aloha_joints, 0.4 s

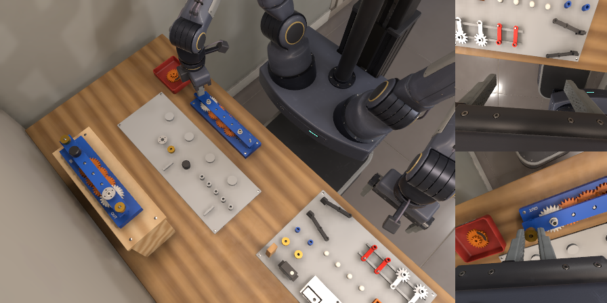R joints 12 8 19 109 -24 68 -145, 384 -242 82, 0 0 -100, 31 95 0, 20. L joints 11 -4 1 98 -20 83 -8, 342 354 170, 0 0 -100, 0 -100 0, 110. Torso joints 381. Base. Camera 723 279 990, -26 -32 -91, -71 70 -4
[0.191, -0.077, 0.023, 1.712, -0.345, 1.454, -0.136, 1.00, 0.208, 0.138, 0.325, 1.901, -0.427, 1.182, -2.537, 0.18, 0.381, 0.000, 0.000, 0.000]

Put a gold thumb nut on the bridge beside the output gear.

[0.191, -0.077, 0.023, 1.712, -0.345, 1.454, -0.136, 1.00, 0.210, 0.146, 0.322, 1.908, -0.432, 1.167, -2.534, 0.15, 0.381, 0.000, 0.000, 0.000]
